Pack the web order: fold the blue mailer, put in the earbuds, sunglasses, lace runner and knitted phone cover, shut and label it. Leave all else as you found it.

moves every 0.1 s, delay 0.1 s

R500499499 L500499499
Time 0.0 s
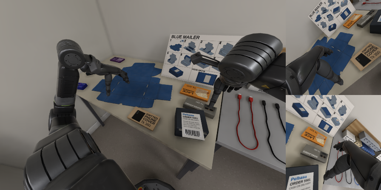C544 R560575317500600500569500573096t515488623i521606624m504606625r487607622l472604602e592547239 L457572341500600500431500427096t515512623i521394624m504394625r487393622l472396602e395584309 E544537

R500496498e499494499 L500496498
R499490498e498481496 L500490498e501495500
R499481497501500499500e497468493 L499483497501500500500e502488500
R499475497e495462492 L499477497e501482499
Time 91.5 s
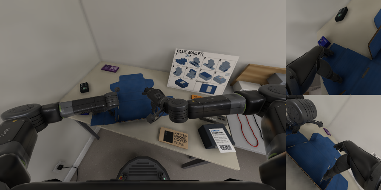C550 R503613330482593533456462581096t515488623i521606624m504606625r487606622l472604602e601564294 L430648333498600501596502474093t514507624i521402627m503397624r488399622l472399604e390583288 E500549

R511514534482532503500t500514501i500486501m500488500r500489500l501492504 L500469499500503500500t502463501i499514502m500514501
R514516537481535503500i500488500m500488500r500489500e476504516 L504446501501507500500t501473498i500509500m500509500e491465508
R515516535481536504500i500488500m500488500r500489500l500494503e476503515 L510434501501513500500t501486496i500507497e492445514
R500498497501499500500i500496500m500488500r500489500l500492503 L501501498500500500500t499519499i501500497m500504500r500511500l500507503e500502499
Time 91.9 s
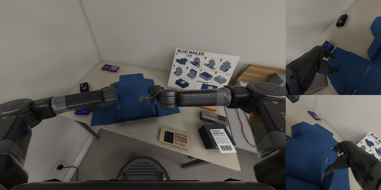C550 R509620342488598516496484599070t516504627i521587626m504591625r487592622l473596607e595566298 L432633332499600501594502467037t516469625i520422629m504413625r488403622l472403606e388577288 E500549

Rt499501498i500496500m500495500r500495500l500491502 Lt499529500i501488496m500496500r500506500l501505502
Rt499507499m500495500r500495500l500493501 Lt499531500i501480498m500490500r500498500l500499499
Rt500501500i500498500m500499500l500495500 Lr500493500
R500500499t500503500i500497500m500497500r500497500
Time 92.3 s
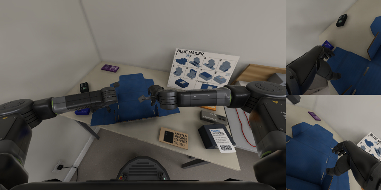C550 R508618340488597519490480597059t515508624i521581625m504582625r487583622l473585609e594565298 L431637332499600501595501469075t515497625i521408626m504407625r488407622l473408608e388577288 E500549

Rt500504500i500496500m500497500
Rt500501500i500499500m500499500 L500499499
R502500501499502500500t500504500i500501500 L501489499500501500500t500501500e498490503
R504502504497506501500t500503500 L502474499500504500500e497475507
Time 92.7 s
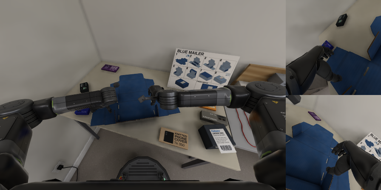C550 R508619340488597519489480597054t515510624i521579625m504580625r487581622l473583609e595565298 L431637332499600501595501469083t515502624i521404625m504404625r488404622l473407608e388577288 E500549

R505503507495508501500 L508457500499511500500e496456511
R506504508494509501500 L515445502499518500500e498442512
R509507516491517502500 L525451503500527500500e503440511
R513512527486527505500 L535468504500535500500e505457508
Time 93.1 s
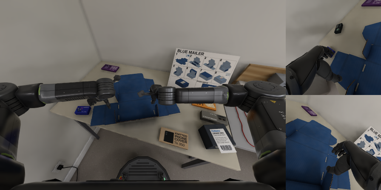C550 R510620343488599513502487599052t515513624i521580625m504580625r487581622l473583609e593565299 L435619333499600501588501452084t515503624i521404625m504404625r488404622l473407608e386561292 E500549

R515516534484534507500 L540487504499539500500e509480507
R517516536484536509500 L541496505499539500500e508491506
R517516536485536511500 L542498505500540500500e505499504
R518516535486536513500 L543499505501540500500
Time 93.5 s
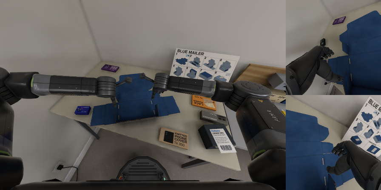C550 R516627357480598497547512588052t515513624i521580625m504580625r487581622l473583609e586568302 L451614335499600500550501414084t515503624i521404625m504404625r488404622l473407608e389549295 E500549

R518516534488536515500 L542506505500539499500
R519517533490536516500 L540515505500539499500
R519517533491536517500 L531528504500532499500
R518517532492535517500 L520540502501523499500e504520502
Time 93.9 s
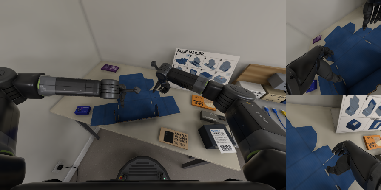C550 R522634371457590497577539550052t515513624i521580625m504580625r487581622l473583609e579574303 L468618337499600500497500400084t515503624i521404625m504404625r488404622l473407608e391551297 E500549

R513513523494526512500 L513548501501517499500e506524502
R506505510498512505500 L508549500500513499500e506526501
L504541499500508499500e505524500
R500498498 L501530499
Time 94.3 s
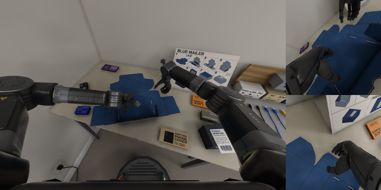C550 R526638379445583505582553523052t515513624i521580625m504580625r487581622l473583609e574577304 L473636338500600500474500403084t515503624i521404625m504404625r488404622l473407608e394559297 E500549

L501522499
L500520500
L500520499
L500519500
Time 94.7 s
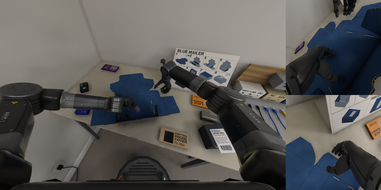C550 R526638379445583505582552523052t515513624i521580625m504580625r487581622l473583609e574577304 L473646338500600501473501404084t515503624i521404625m504404625r488404622l473407608e395566297 E500549

L500513499
L499513497
Lt501496501m501497501
Lm501496502
